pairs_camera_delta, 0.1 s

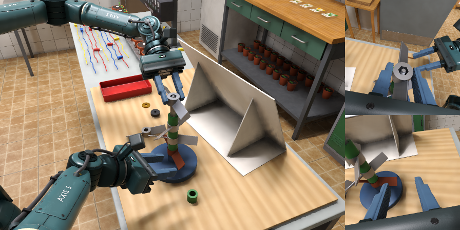R -18 120 646, 70 7 71, 58 52 -63, 44. L 1 -45 679, 30 90 -31, -94 22 -27, 33. Camera 656, 0 -77 -63

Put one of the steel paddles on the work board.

R: position x=-15 y=-41 z=-10 rotation rx=+0.0 ry=-5.0 rz=-4.1 | L: position x=+2 y=-15 z=-8 rotation rx=+0.0 ry=-0.2 rz=-0.5 grip=-31
